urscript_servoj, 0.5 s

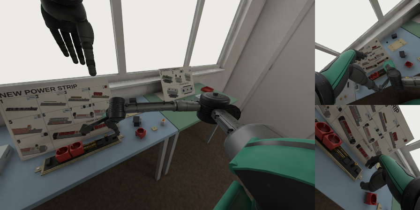R joints 87 45 -86 111 44 -74 58, 547 -111 104, 5 -15 -99, 98 19 2, 55, tips 15 12 124, 24 82 126, 6 82 125, -10 41 66, -21 39 59. L joints 113 3 -60 81 61 -112 66, 492 -73 425, 0 0 -100, -100 0 0, 96, tips 15 12 123, 21 -106 124, 4 -106 125, -13 -107 122, -28 -104 102. Torso joints 219. Base. Camera 145 -52 508, 66 -51 -55, -57 -82 9
servoj([1.5145, 0.7802, -1.5031, 1.9383, 0.7599, -1.2967, 1.0076]) # right
rq_move(109) # right
set_thumb([0.015, 0.012, 0.124]) # right
set_index([0.024, 0.082, 0.126]) # right
set_middle([0.006, 0.082, 0.125]) # right
set_ring([-0.010, 0.041, 0.066]) # right
set_little([-0.021, 0.039, 0.059]) # right
servoj([1.9686, 0.0594, -1.0412, 1.4223, 1.0612, -1.9626, 1.1507]) # left
rq_move(0) # left
set_thumb([0.015, 0.012, 0.123]) # left
set_index([0.021, -0.106, 0.124]) # left
set_middle([0.004, -0.106, 0.125]) # left
set_ring([-0.013, -0.107, 0.122]) # left
set_little([-0.028, -0.104, 0.102]) # left
set_torso([0.219])
set_base([0.000, 0.000, 0.0000])

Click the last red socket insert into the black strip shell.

servoj([1.4510, 1.2081, -1.4884, 1.9929, 1.0435, -0.8838, 0.5866]) # right
rq_move(110) # right
set_ring([-0.010, 0.040, 0.066]) # right
set_base([0.000, 0.000, -0.0005])
